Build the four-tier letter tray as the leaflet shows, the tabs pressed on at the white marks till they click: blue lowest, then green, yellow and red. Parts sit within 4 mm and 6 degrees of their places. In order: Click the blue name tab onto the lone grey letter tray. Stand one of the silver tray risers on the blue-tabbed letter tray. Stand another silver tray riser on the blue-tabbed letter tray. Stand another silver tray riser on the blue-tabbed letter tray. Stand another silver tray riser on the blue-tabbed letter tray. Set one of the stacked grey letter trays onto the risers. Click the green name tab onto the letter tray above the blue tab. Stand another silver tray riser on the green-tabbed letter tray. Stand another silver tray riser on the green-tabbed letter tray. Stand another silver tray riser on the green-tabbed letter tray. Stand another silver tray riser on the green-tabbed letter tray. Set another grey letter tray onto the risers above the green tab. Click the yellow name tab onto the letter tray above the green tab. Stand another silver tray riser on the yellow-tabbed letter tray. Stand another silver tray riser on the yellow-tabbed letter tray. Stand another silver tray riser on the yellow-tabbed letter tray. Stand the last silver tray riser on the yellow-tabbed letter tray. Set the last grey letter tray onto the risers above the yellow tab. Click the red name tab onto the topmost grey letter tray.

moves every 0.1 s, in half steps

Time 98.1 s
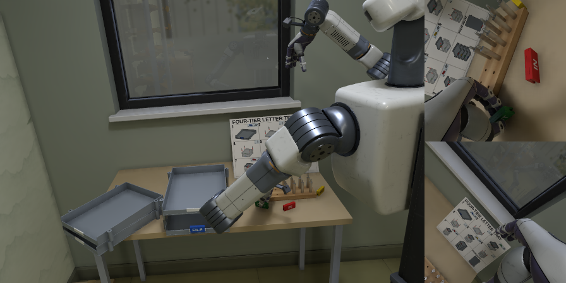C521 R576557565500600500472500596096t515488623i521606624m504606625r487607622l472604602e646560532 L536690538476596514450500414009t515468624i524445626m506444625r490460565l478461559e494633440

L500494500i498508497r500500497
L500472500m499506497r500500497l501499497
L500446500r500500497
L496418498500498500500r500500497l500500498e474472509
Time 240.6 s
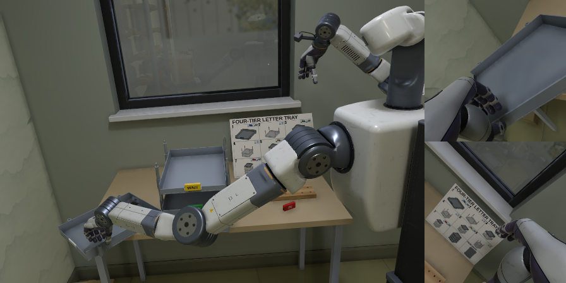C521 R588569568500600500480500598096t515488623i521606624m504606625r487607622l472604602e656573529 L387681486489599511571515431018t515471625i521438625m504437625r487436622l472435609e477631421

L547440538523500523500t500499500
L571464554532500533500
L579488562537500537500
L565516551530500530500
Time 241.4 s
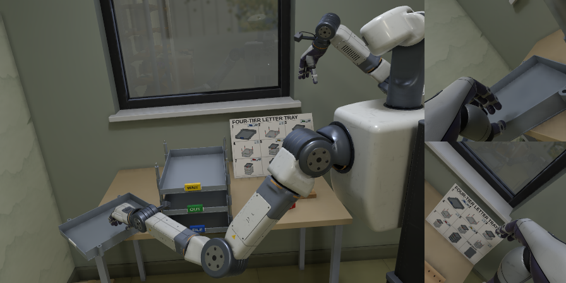C521 R588569567500600500480500598096t515488623i521606624m504606625r487607622l472604602e656573529 L402679501463586536562552440018t515470625i521437625m504437625r487436622l472434609e494649413

hold
hold
L501522499500502500500
L503544500
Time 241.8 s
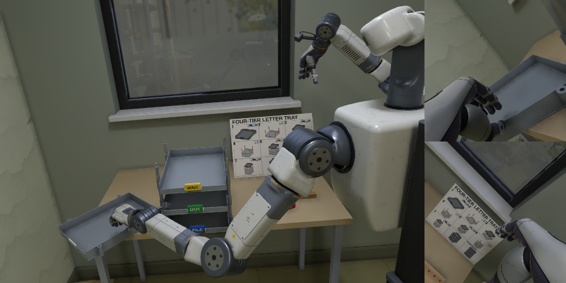C521 R588569567500600500480500598096t515488623i521606624m504606625r487607622l472604602e656573529 L402682501463586536561551440018t515470625i521437625m504437625r487436622l472434609e494649412

L501552499
L500544500
L500526500
L500510500t500494500i500505500m500505500r500506500l500505500
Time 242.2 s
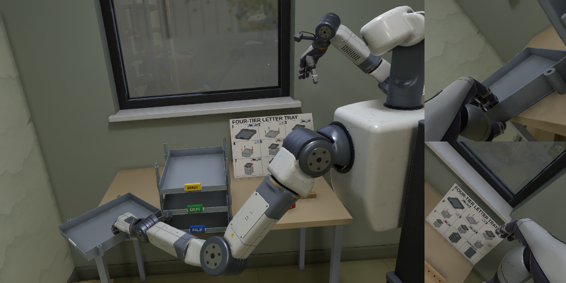C521 R588569567500600500480500598096t515488623i521606624m504606625r487607622l472604602e656573529 L403689500463586536561552440017t515470625i521437625m504437625r487436622l472435609e494649413

L500502500
L500506500t500494500i500505500m500505500r500506499l500505500
Lt500495500i500506500m500505500r500506499l501500500
L500506500t500500499i500505500m500505500r500506500
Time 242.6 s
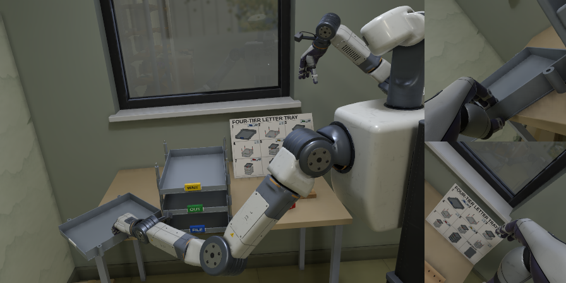C521 R588569567500600500480500598096t515488623i521606624m504606625r487607622l472604602e656573529 L403690501463586536561552440006t515464625i521443626m504443625r487443621l472438609e494648413

Lt500501500i500506500m500505500
Lt500497499i500503499m499500500r501501500l500501500
Lt501486496i499508496m500501498r501503499
L501506499t503476491i499513494m500503497r501503499
Lt504471488i499515494m501506497r500504498l500502499
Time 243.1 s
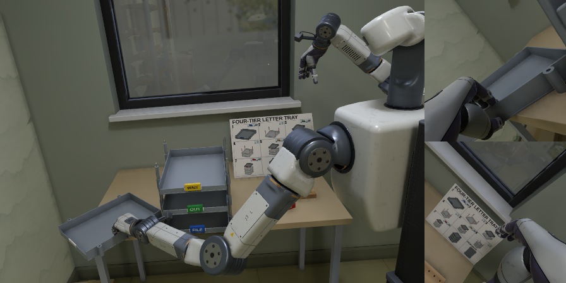C521 R588569567500600500480500598096t515488623i521606624m504606625r487607622l472604602e656573529 L403690501463586536561551440002t515463624i521446625m504446625r487446622l473438609e493648413

Li499513495r501505498
Lt503474488r501506497
L500500500i499514494
L500494500
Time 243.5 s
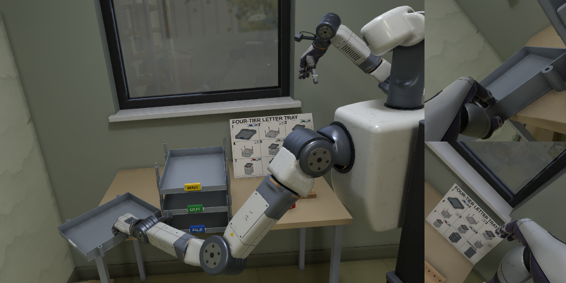C521 R589569567500600500480500598096t515488623i521606624m504606625r487607622l472604602e656573529 L403690500464586536561551439000t515461624i521446625m505447625r488446622l472439609e493648413

L499482501
L499466501
L499452501503500503500
L501448499
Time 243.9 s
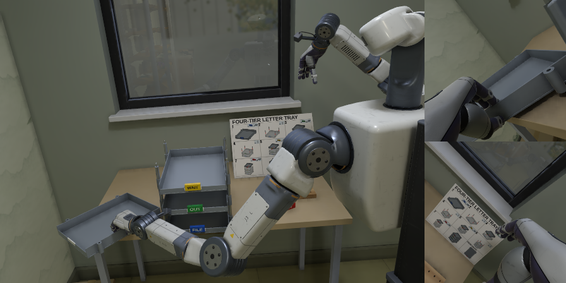C521 R588569568500600500480500598096t515488623i521606624m504606625r487607622l472604602e656573529 L402685500464587535562550439000t515462624i522446625m505447624r488447622l473439609e494648412

L501458499504500504500t503473488r500504498l501500500
L501476499
hold
hold
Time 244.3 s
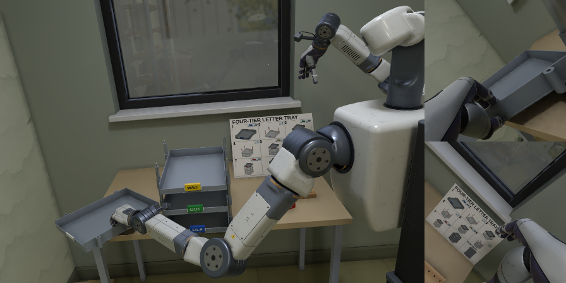C521 R588569567500600500480500598096t515488623i521606624m504606625r487607622l472604602e656573529 L403680500464586536561551440000t515462624i522446625m505447624r487447622l473439609e494648411

Ll499500500
hold
hold
L501494501
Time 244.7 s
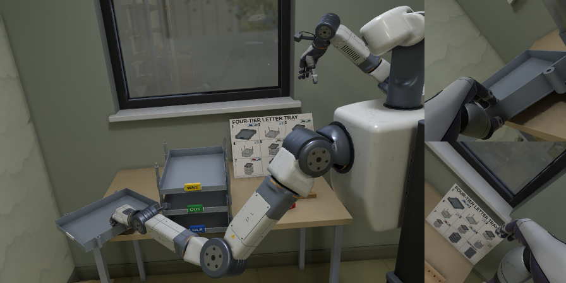C521 R588569567500600500480500598096t515488623i521606624m504606625r487607622l472604602e656573529 L403680500464586536561551440000t515462624i522446625m505447624r487447622l472438609e494648412

hold
Ll501501500
L501494499
hold
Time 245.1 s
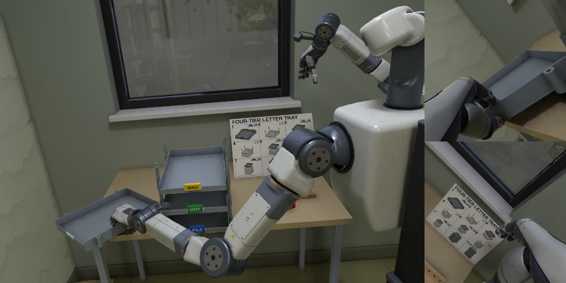C521 R588569568500600500480500598096t515488623i521606624m504606625r487607622l472604602e656573529 L403680501464586536561551440000t515462624i523446625m505447624r487447622l473438609e494648412

hold
L501470499
L503442500
L504414501504500504500
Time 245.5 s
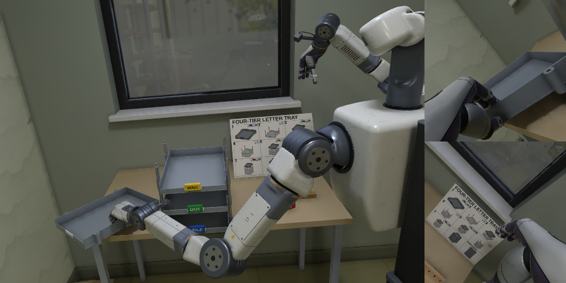C521 R588569568500600500480500598096t515488623i521606624m504606625r487607622l472604602e656573529 L403675500464586536561551440001t515462624i523446625m505447624r487447622l473438609e494648411

L510402501
L511398503503498503500
L516396504
L518398507503496503500e493496516
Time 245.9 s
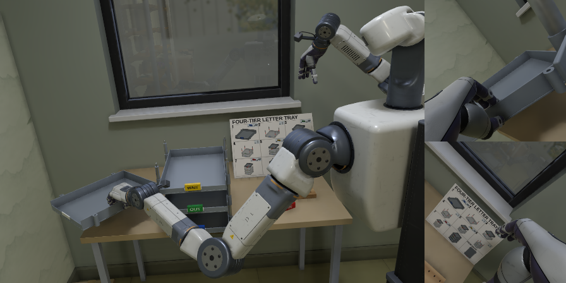C521 R588569567500600500480500598096t515488623i521606624m504606625r487607622l472604602e656573529 L405656501463586536562552441000t515462624i523446625m505447624r487447622l473439609e492647411

L523398509503496503500e491494520
L530400510503494503500
L534402511503494503500
L541408516504492504500
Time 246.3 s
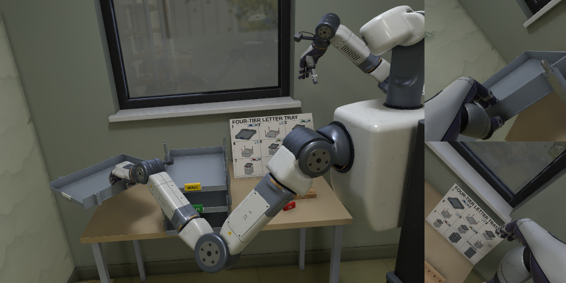C521 R588569568500600500480500598096t515488623i521606624m504606625r487607622l472604602e656573529 L410636503461585535564552443000t515462624i523446625m505447624r487447622l473439609e490645415

L547410518504492504500
L555416521503490503500
L562420523503488503500
L569426527504488504500
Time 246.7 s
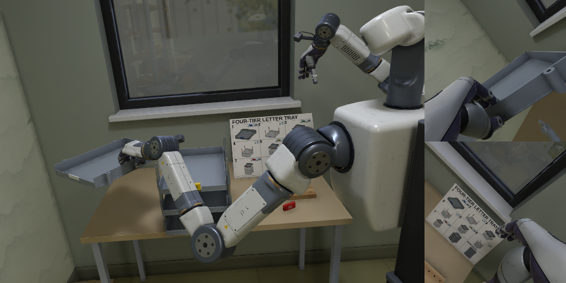C521 R588569568500600500480500598096t515488623i521606624m504606625r487607622l472604602e656573529 L420620507458585533567553448000t515462624i523446625m505447624r487447622l473439609e488644422

L573434528504488504500
L579444531504486504500e491486548
L585452534504484504500r501505498
L589462535503484506500
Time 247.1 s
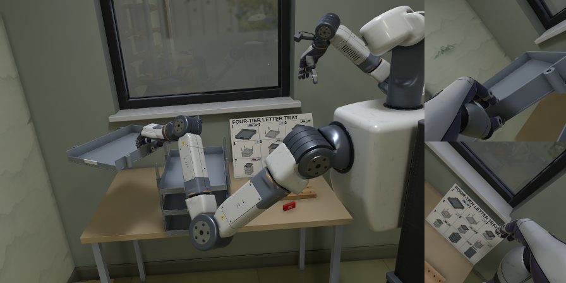C521 R588569567500600500480500598096t515488623i521606624m504606625r487607622l472604602e656573529 L436608513454584530571555456000t515462624i523446625m505447624r487447622l473439609e486642432

L590468537503484506500
L593476537504482504500
L595480538503482503500
L596484540501482504500e524488578
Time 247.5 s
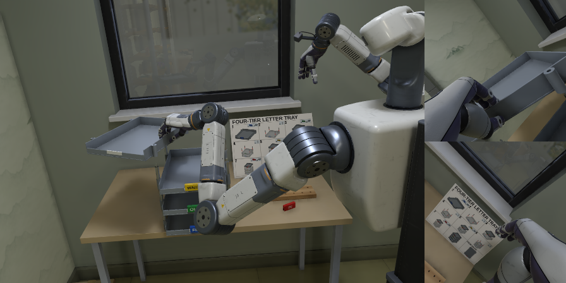C521 R588569567500600500480500598096t515488623i521606624m504606625r487607622l472604602e656573529 L454603521449583525575556466000t515462624i523446625m505447624r487447622l473439609e490640447

L595486538503482506500e528486576
L595488538503482506500e549496584
L595488538503482506500e582510593
L595490538501484504500e610518594
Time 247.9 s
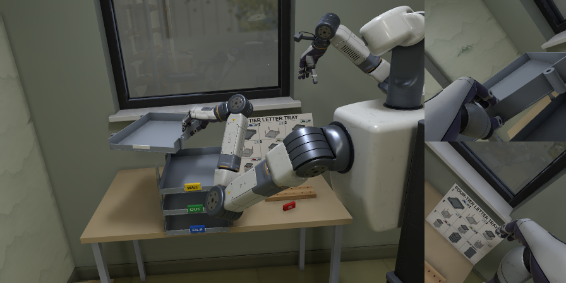C521 R588569567500600500480500598096t515488623i521606624m504606625r487607622l472604602e656573529 L472601528445581519578558477000t515462624i523446625m505447624r487447622l473439609e500640464

L596494540501484504500t504474489i497515494r501506497e626518584
L595504538500482506500e616512565
L593516537501482507500
L579538531501484507500
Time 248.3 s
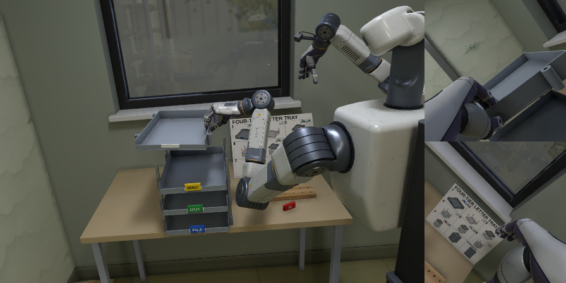C521 R588569568500600500480500598096t515488623i521606624m504606625r487607622l472604602e656573529 L491602536442581513580559487001t516462624i520445625m505448624r488448621l473439609e522643478

L564556527501488507500
L540562517501492504500
L521554507500496503500
L507530501m500503498r501502499l499500500
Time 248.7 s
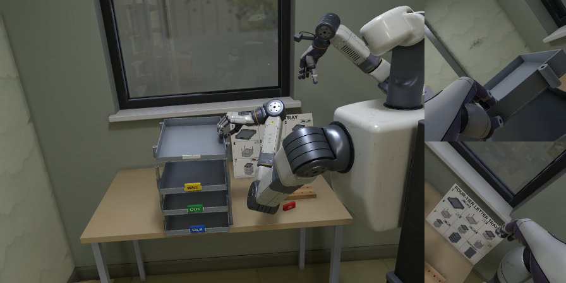C521 R588569568500600500480500598096t515488623i521606624m504606625r487607622l472604602e656573529 L500613540440580509579560492001t516462624i520445626m505448624r488449621l473439609e529647476

L501510499
hold
hold
L501496499499500504500
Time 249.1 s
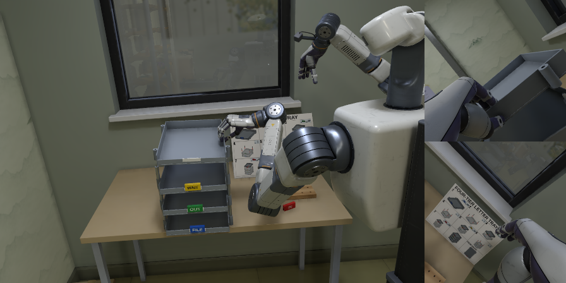C521 R588569568500600500480500598096t515488623i521606624m504606625r487607622l472604602e656573529 L500615540440580509579560492001t516462624i520444626m505448624r488449621l472439609e530648475

hold
hold
L500500500499500504500
L500502503494502506500
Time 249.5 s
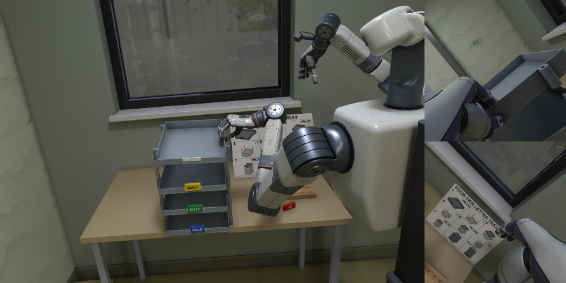C521 R588569568500600500480500598096t515488623i521606624m504606625r487607622l472604602e656573529 L500615540440580508579560492001t516462624i520444626m505448624r488449621l472439609e529648475

L500502503494502506500
L500502500494502506500t502474488l500501500
L500502500496502507500
L500502500496502507500
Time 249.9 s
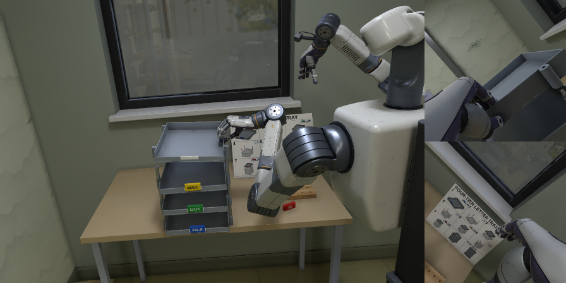C521 R588569568500600500480500598096t515488623i521606624m504606625r487607622l472604602e656573529 L500616540439579506578562488001t516462624i520444626m505448624r488448621l472440609e529648475

hold
hold
hold
hold
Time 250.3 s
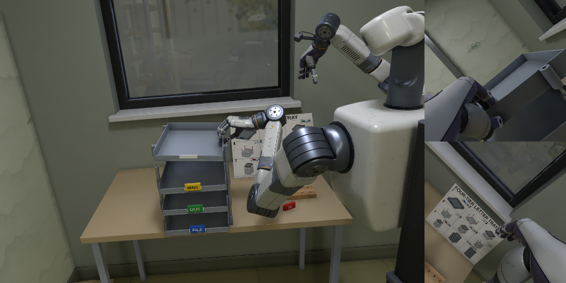C521 R588569568500600500480500598096t515488623i521606624m504606625r487607622l472604602e656573529 L500617540438578505577562487001t516462624i520444626m505448624r488448621l472440609e529648475

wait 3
L501498499
L501500499501496504500
L503502500
L503500500501496504500t501474489r500504498
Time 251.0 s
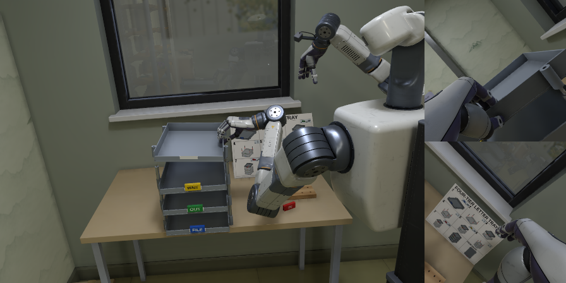C521 R588569568500600500480500598096t515488623i521606624m504606625r487607622l472604602e656573529 L500617540438578505577562488001t516462624i520444626m505448624r488448621l472440609e529648475

L503502500501496504500
L501504499
L500508500
L500508500
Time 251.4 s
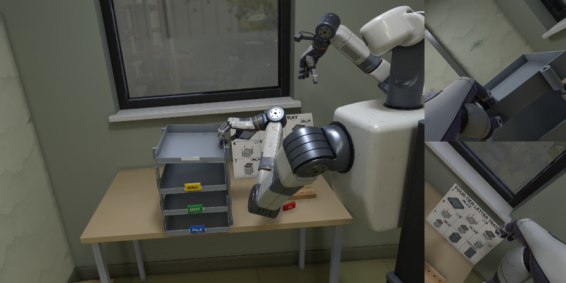C521 R588569568500600500480500598096t515488623i521606624m504606625r487607622l472604602e656573529 L500618540437578504577563490001t515462624i520444626m505448624r488448621l472440609e529648474

L501508499
L501510499
L501510499
L501510499
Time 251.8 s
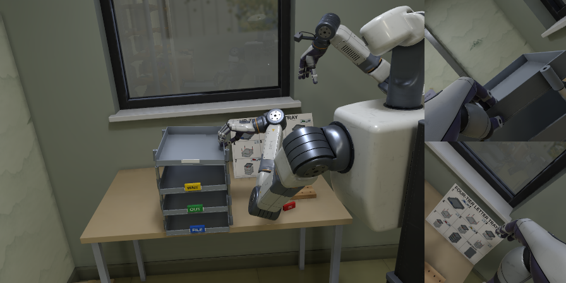C521 R588569568500600500480500598096t515488623i521606624m504606625r487607622l472604602e656573529 L500621540437578504577563490001t515462624i520445626m505448624r488448621l472440609e530650473

L501506499
hold
hold
L500500500500500506500
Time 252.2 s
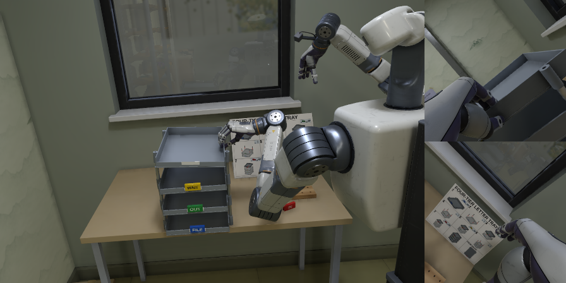C521 R588569567500600500480500598096t515488623i521606624m504606625r487607622l472604602e656573529 L500622540437578504577563490001t515462624i520444626m505448624r488448621l472440609e530650472

hold
L500500500500500506500
L500500500
L500500500500500503500e493498499
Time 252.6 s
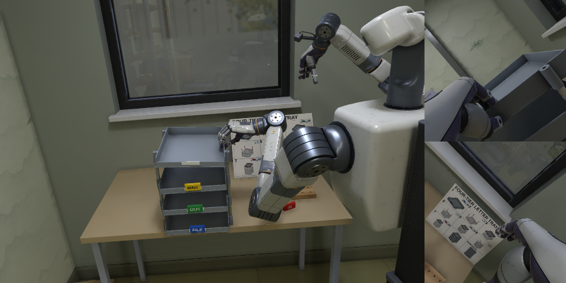C521 R588569567500600500480500598096t515488623i521606624m504606625r487607622l472604602e656573529 L500622540436577504577564490001t515462624i520444626m505448624r488448621l472440609e530650472

L499500501500500500500e493496501
L497500500500500497500
L497500500500500494500
L497500500500500494500
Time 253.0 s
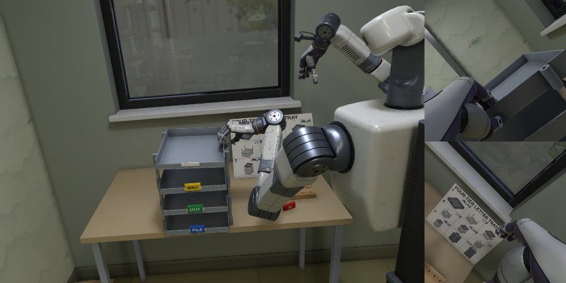C521 R588569567500600500480500598096t515488623i521606624m504606625r487607622l472604602e656573529 L500622540440580504579560490001t515462624i520444626m505448624r488448621l472440609e529649473

hold
L500500500499500501500l501501500
hold
hold
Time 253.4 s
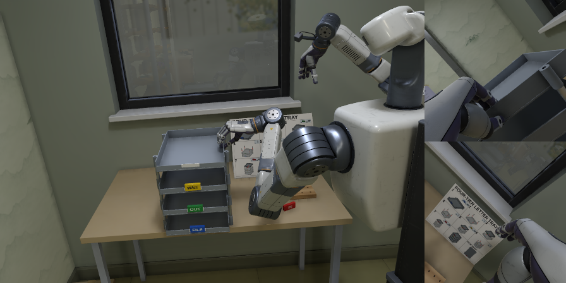C521 R588569567500600500480500598096t515488623i521606624m504606625r487607622l472604602e656573529 L500622540442581504581558490001t515462624i520444626m505447624r488448621l473440609e530649474

L500502500500500500500t500483494i500511496m500502499r500502499
Lt500496499i500503499m500501500r500501500
Lt500502500i500499500m500499500r500499500l500498500
Lt500504500i500497500m500497500r500497500l500497500
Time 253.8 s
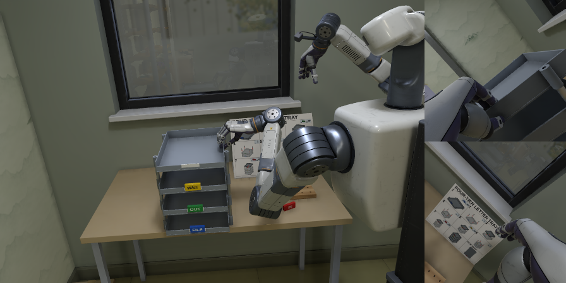C521 R588569567500600500480500598096t515488623i521606624m504606625r487607622l472604602e656573529 L500622540443582504581557490004t516463624i520442626m505447625r487447622l473440609e530649474

Lt500507500i500495500m500493500r500491500l501496500
Lt500508500i500494499m500491500r500491499l500494500
Lt500505500r500493500l500497500
L500496500t500501500i501499499
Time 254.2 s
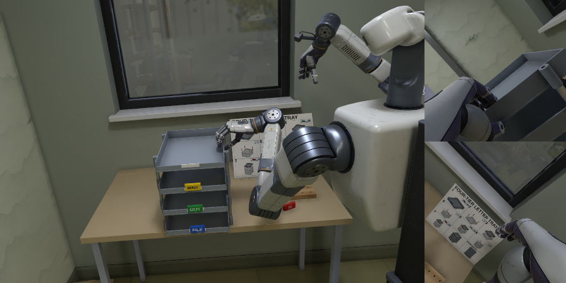C521 R588569567500600500480500598096t515488623i521606624m504606625r487607622l472604602e656573529 L500622540442581504581558490019t515471624i520436625m505438625r487438621l473434609e530649473

L500474500
L507450499501504499500i501501500
L530442493503516492500m499500500
L554458489503528483500
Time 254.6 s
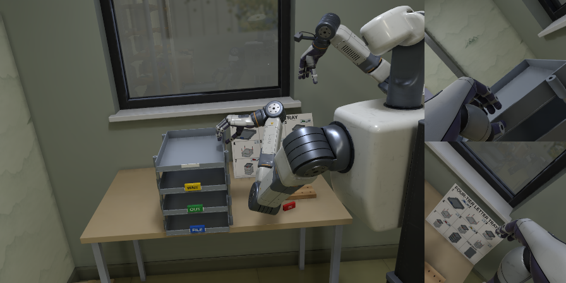C521 R588569568500600500480500598096t515488623i521606624m504606625r487607622l472604602e656573529 L502615540444583507582556487018t515470624i521437625m504437625r487437622l473434609e530646477

L569502485503536477500
L575548485504538476500e534542458
L571582486501538476500e531554435
L565590489500536477500e528554427
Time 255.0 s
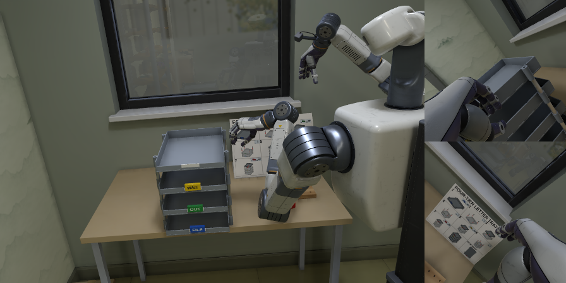C521 R589569567500600500480500598096t515488623i521606624m504606625r487607622l472604602e656573529 L515619538459589520584545470018t515470624i521437625m504437625r487437622l473434609e537653470

L562592489499534479500
L562592489499532479500
L559594489497532480500
L559594489497532480500
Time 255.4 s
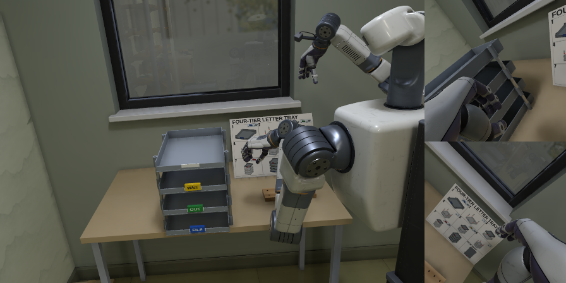C521 R588569567500600500480500598096t515488623i521606624m504606625r487607622l472604602e656573529 L530640536481594527579531447018t515470624i521437625m504437625r487437622l473434609e543662454

L558594490494530480500e487524425
L557594492494530480500e448514436
L550596493494528483500e418504446
L542594492494524486500e428500453
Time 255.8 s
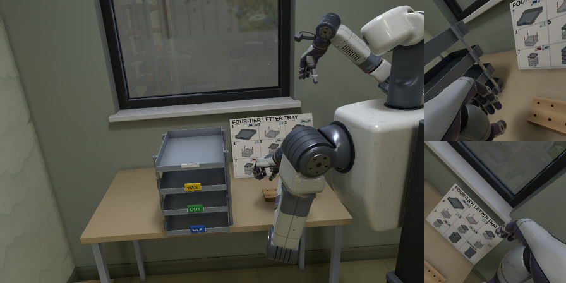C521 R588569567500600500480500598096t515488623i521606624m504606625r487607622l472604602e656573529 L542660534498597526569520431018t515470624i521437625m504437625r487437622l473434609e535666440

L528568494496516490500e459498467
L513534499
hold
L500502500
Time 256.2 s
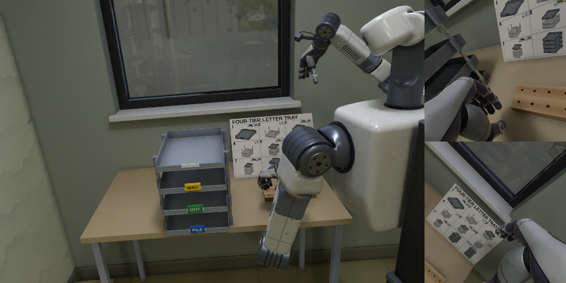C521 R588569567500600500480500598096t515488623i521606624m504606625r487607622l472604602e656573529 L546669533504597524565516426018t515470624i521437625m504437625r487437622l473434609e530666436

hold
hold
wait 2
L499500501
hold
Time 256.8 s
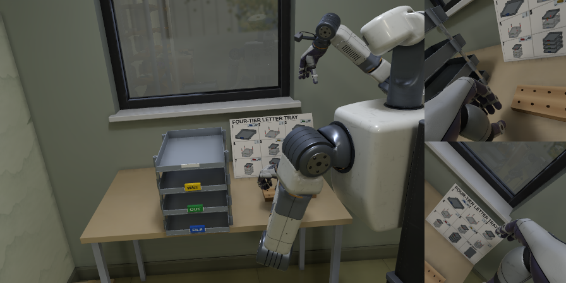C521 R588569567500600500480500598096t515488623i521606624m504606625r487607622l472604602e656573529 L546669533504597524565516426018t515470624i521437625m504437625r487437622l473434609e530666436

hold
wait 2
Lt499504501i500494502m500497501
Lt499517503i501483503m501487503r501511492l501505498
Lt499531501i502468501m501472503r502523475l505519488
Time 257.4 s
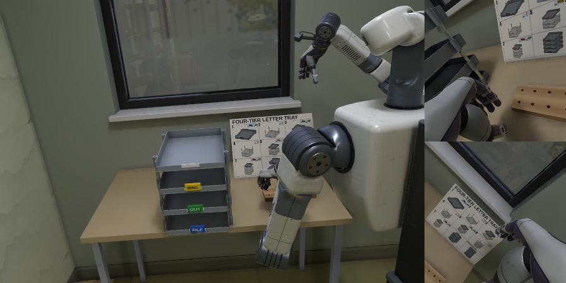C521 R588569567500600500480500598096t515488623i521606624m504606625r487607622l472604602e656573529 L546669533504597524565516426039t514480627i522425628m504428627r488444616l474438608e530666436

Lt500535497i502468498m502468500r502523455l507527468
Lt501526496m502475498r501510457l504519459
Li500488497m502483497r500499476l501506469
Lr500499493l500499483
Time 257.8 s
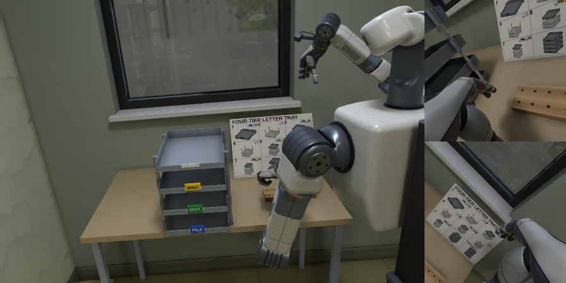C521 R588569567500600500480500598096t515488623i521606624m504606625r487607622l472604602e656573529 L546669533504597524565516426096t515512623i524395625m506396626r490460570l479461565e530666436

Lr501500498l501500496
Lm500499500r500500498l500500498
Lt500495501i500505501m500506500r500499497l500500498
L506496500499504499500t500488501i500512501m500512500
L514496500497508497500t500486501i500514501m500512500
